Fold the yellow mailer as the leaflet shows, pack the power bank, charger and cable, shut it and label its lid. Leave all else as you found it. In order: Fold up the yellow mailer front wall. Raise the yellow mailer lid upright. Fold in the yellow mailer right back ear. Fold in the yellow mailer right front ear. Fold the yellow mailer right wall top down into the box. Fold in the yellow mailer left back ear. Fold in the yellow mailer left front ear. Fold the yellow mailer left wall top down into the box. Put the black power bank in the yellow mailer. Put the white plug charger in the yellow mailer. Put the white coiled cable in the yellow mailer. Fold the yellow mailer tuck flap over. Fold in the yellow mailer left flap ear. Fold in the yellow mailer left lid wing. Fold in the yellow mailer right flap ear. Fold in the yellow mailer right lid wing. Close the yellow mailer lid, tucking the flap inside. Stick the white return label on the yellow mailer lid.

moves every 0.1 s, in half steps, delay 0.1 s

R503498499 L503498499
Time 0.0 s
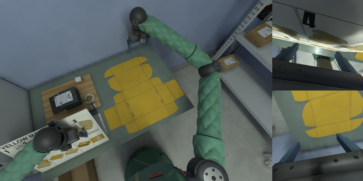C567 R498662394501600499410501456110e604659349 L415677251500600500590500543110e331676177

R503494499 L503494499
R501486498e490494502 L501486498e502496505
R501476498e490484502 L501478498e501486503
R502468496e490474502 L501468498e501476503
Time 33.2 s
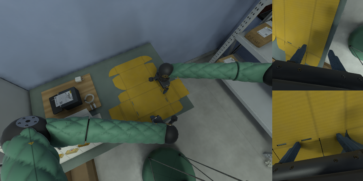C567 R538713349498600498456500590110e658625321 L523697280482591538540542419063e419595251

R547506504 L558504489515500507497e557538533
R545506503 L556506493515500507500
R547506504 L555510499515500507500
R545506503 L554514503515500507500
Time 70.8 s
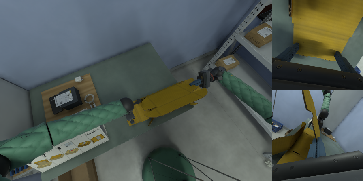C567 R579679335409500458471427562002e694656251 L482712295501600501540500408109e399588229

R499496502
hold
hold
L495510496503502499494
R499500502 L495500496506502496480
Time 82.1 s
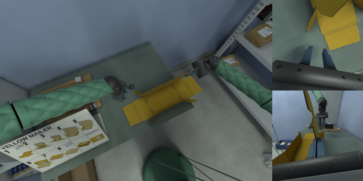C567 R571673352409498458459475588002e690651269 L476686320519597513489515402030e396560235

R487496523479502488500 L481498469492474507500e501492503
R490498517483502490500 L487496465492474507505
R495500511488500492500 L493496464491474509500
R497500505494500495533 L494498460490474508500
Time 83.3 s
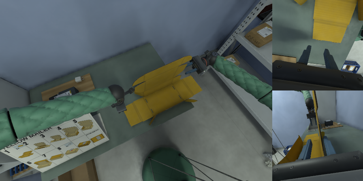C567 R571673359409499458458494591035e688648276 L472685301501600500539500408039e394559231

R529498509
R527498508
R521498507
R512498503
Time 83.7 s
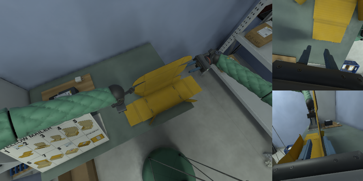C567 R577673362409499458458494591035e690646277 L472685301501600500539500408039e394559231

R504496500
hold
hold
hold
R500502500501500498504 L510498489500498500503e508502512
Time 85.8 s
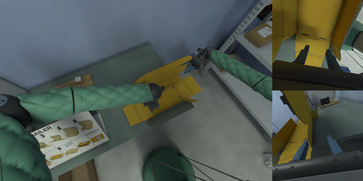C567 R576697376415528455455508589057e680642292 L517692306500600500545500411050e419572260

R493530506502498492500 L545540523
R488528501 L538544518e548540529
R486522496501500498504 L531544514
R484516492 L522542510
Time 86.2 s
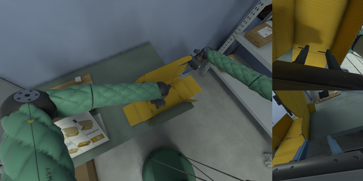C567 R575704377417533454455510589057e676643295 L527701311500600500545500411050e429580266

R483510490 L514538509
R477508487500502500497 L507536503
R474504486 L504532500
R472502485 L503522499e518516504
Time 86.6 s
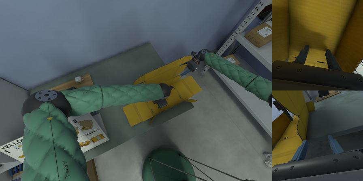C567 R571707376417533454455510589061e674645294 L530710314500600500545500411050e434587268

R474500486 L501516498
R477498487 L499514497
R485498491 L499518497
hold
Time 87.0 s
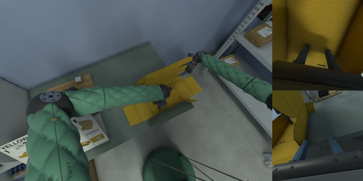C567 R566708373417533454455510589058e671646294 L530712314500600500545500411050e435588268

R496498498
hold
hold
hold
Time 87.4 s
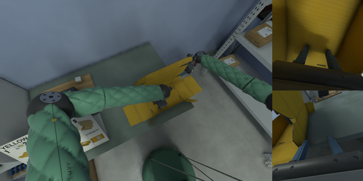C567 R565708373417532455455510589058e671646294 L530712314500600500545500411050e435588268

hold
hold
R501494498
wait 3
R499496484501498498500
R501496470499498497500
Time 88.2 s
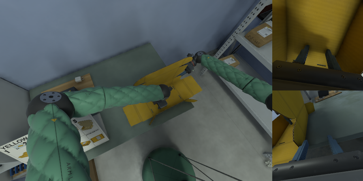C567 R565708373417533455455510589058e671646294 L530712314500600500545500411050e435588268

R506494463
R512494464
R510492465
R505492465
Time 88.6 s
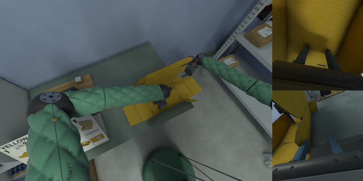C567 R566707366418533454455511589058e676646290 L530712314500600500545500411050e435588268

R502492463
R497494463
R490494464
R486494465
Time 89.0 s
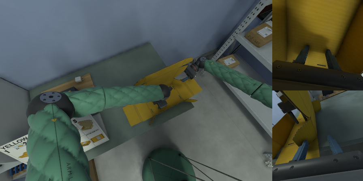C567 R567707359418533454455511589058e682646286 L530712314500600500545500411050e435588268

R479496468
R475496473
R471496478
R469498481
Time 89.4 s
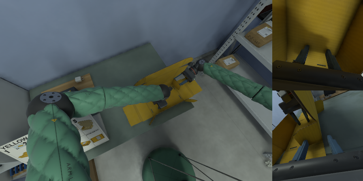C567 R563706353418533454455511589058e683647283 L530712314500600500545500411050e435588268

R467500489
R469500495500500500482
R472498494
R476498491500500500464
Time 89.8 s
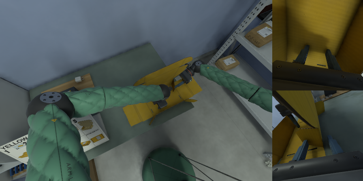C567 R556706350418533454455511588058e680649283 L530712314500600500545500411050e436588268

R479496493
R484496497500500500476
R488496501
R492498498
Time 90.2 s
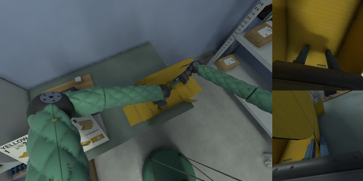C567 R552706350418533454455511588009e678650284 L531712314500600500545500410050e436588268

hold
hold
hold
R496498498500500500517
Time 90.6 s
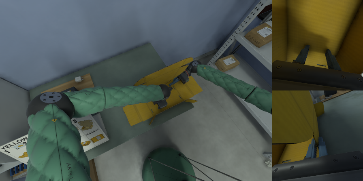C567 R552706350418533453454511588008e677650284 L531712314500600500545500410050e436588268

R499498497
R503498497500502500532
R513496500
R524496505500500500521
R534496512
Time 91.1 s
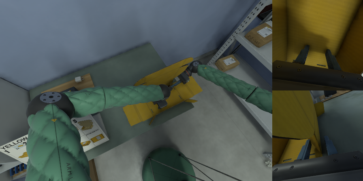C567 R553706350418533453454511588049e678649284 L531712314500600500545500411050e436588268

R540498514500500500508
R542498519
R539498520
R525498514
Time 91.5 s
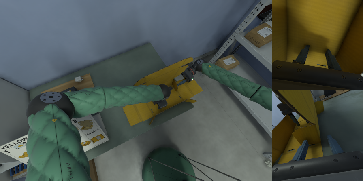C567 R562706354418533453454511588058e681647284 L531712314500600500545500411050e436588268

L497518497
hold
hold
hold
hold
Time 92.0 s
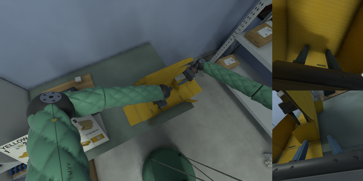C567 R564706355418533453454511588058e682646285 L531712314500600500545500411050e435588268

R499498497
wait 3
R511498494
R525496489
R540494485
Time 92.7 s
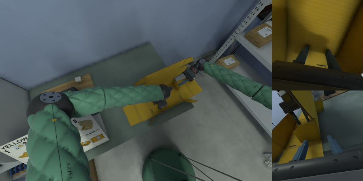C567 R566707355418533453454511588058e683646284 L531712314500600500545500411050e435588268

R550494482
R557496476502500501500
R558496470
R552498460504500502500
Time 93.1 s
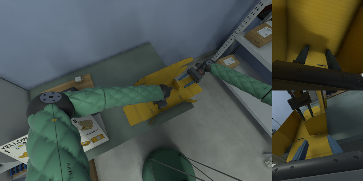C567 R577706351418533454454510588058e691643280 L531712314500600500545500411050e435588268

R543500450507500503500
R540502443509500504500
R538500443509500504500
R537500440509500504500
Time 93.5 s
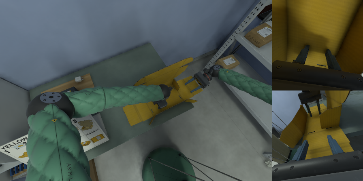C567 R586706341417534456454505589058e702640272 L531712314500600500545500411050e435588268

R532498440508500506500
R533500438507500503500
R531502437507500503500
R529502438508498506500
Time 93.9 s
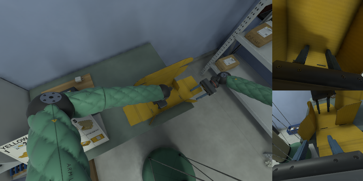C567 R594707328416534458455498589058e712635262 L531712314500600500545500411050e435588268

R529502438508498506500
R526502439505500503500
R522504442504500502500
R507502448
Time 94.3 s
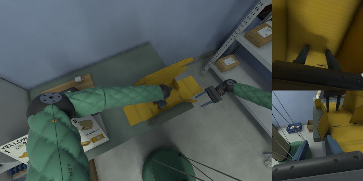C567 R600708315415534459455492589058e720631253 L531712314500600500545500411050e435588268

R490502456
R475500477
R467498496
R466498506
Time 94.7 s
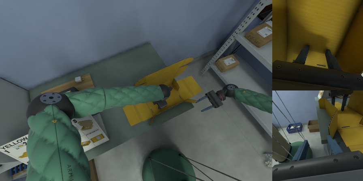C567 R599708309415533460455491589057e722630248 L530712314500600500545500411050e435589268

R467500509
R475500506
R490498502
hold
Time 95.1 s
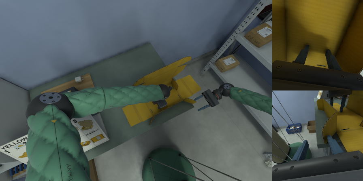C567 R593708310415533459454491589058e719633250 L530712314500600500545500411050e435588268

hold
hold
hold
R493496515
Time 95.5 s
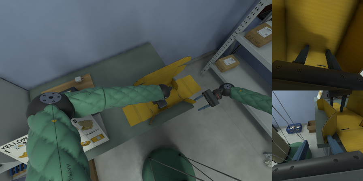C567 R594708310415533459454491588058e719632250 L530712314500600500545500411050e435588268

R487494529
R487494533
R487496532
R485494528
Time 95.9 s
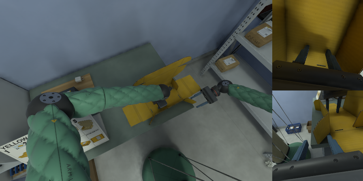C567 R592708316415533459454491588058e717634253 L530712314500600500545500411050e435588268

R479494526
R475494521
R469494519
R466494515
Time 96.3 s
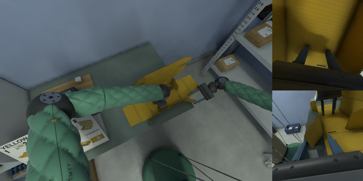C567 R587707322415533459454491588058e713637257 L530712314500600500545500411050e435588268

R468496512
R467496505
R465496499
R465496495
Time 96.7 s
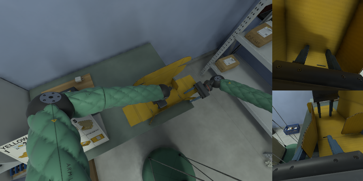C567 R580706324415533459454491588058e708640260 L530712314500600500545500411050e435588268

R466498488
R470498484
R473498478502500501482
R474498475
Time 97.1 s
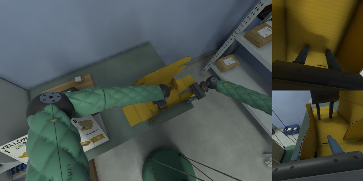C567 R573707322415533459454491588058e705642261 L530712314500600500545500411050e435588268

R473498472500500500464
R470498475
R504498506 L501498498500500500500
hold
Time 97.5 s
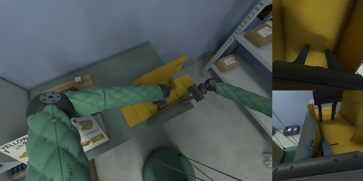C567 R571706319415532459454491588024e705643259 L530712314500600500545500411050e435588268

R506498505
hold
hold
R508494502500500500518
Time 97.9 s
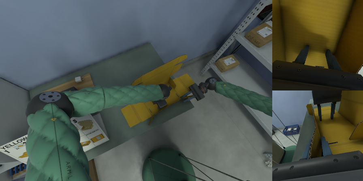C567 R572706320415533459454491588022e705643260 L530712314500600500545500411050e435588268

R515490505500500500536 L499500497
R523488508 L499504497
R530488512 L498506499
R538484518 L498508499
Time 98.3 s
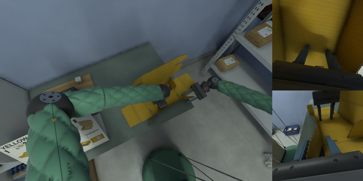C567 R576705322415533459454491588058e707641260 L530712314500600500545500411050e435588268

R542482519 L498510499
R544482520
R540484519
R531494510500498500500
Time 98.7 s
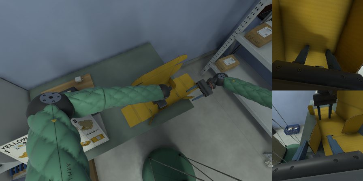C567 R585701326415533459454491588058e711637261 L530712314500600500545500411050e435588268

R522504499502498501500
R523510493502496501500
R531514490502496501500
R536520493502496501500
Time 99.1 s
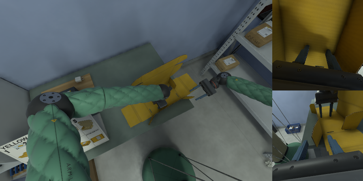C567 R591703327416533458452490587058e713635260 L530712314500600500545500411050e435588268

R539522492502494501500
R535514481
R529508467
R524504458
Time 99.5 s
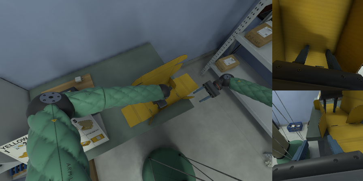C567 R599707324417533456450489586058e715633259 L530712314500600500545500411050e435588268

R523504460
R522502462
R520502463
R516502470
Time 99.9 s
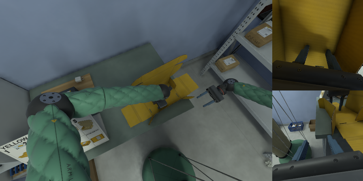C567 R604708316417533456450489586058e720630254 L530712314500600500545500411050e435589268

R511500476
hold
R501498494
R495498497
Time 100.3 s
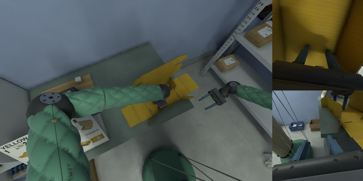C567 R606709312417533455450489586058e723628251 L530712314500600500545500411050e435589268

R489498495
R482498492
R479498488
R475498486
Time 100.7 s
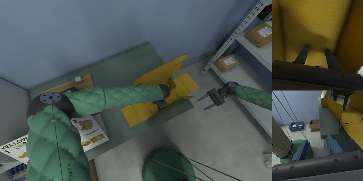C567 R603709311417533455450489586058e722629251 L530712314500600500545500411050e435589268

R474496486
R474496486
R476496489
R480498491
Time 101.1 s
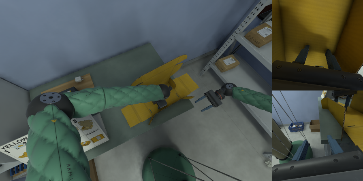C567 R598709308417533455450489586058e721631250 L530712314500600500545500411050e435589268

R486498491
hold
hold
hold
R490498507501498498500
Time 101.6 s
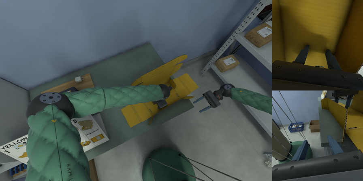C567 R596709308417533455450489586058e720632250 L530712314500600500545500411050e435589268

R483500517
R480500524
R482498525
R483492527
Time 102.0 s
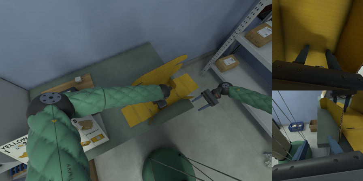C567 R593709311417533455449489585058e717634253 L530712314500600500545500411050e435589268

R484492526
R483492527
R484494526
R482494525
